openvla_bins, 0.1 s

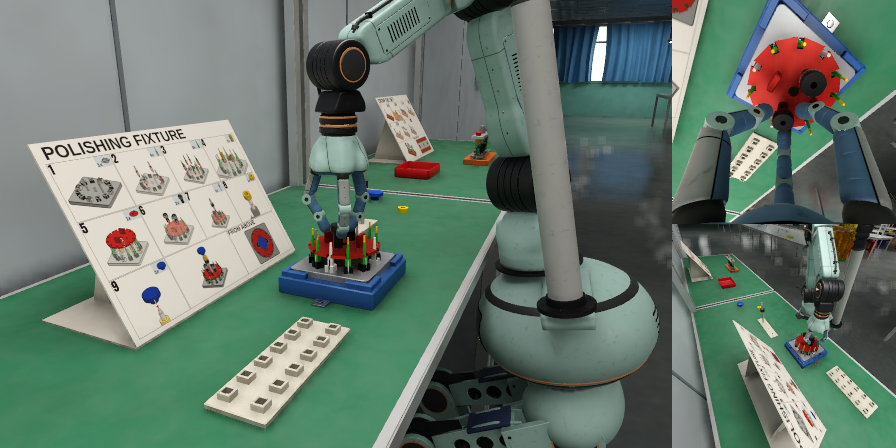R 5 2 812, 1 96 29, 94 9 -34, 31, tips 0 -23 147, 20 12 147, -20 12 147. Base. Camera 347, 0 -96 -29

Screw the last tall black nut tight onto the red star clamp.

128 128 128 128 91 117 37 128 128 128 128 128 128 128 128 128 128 128 128
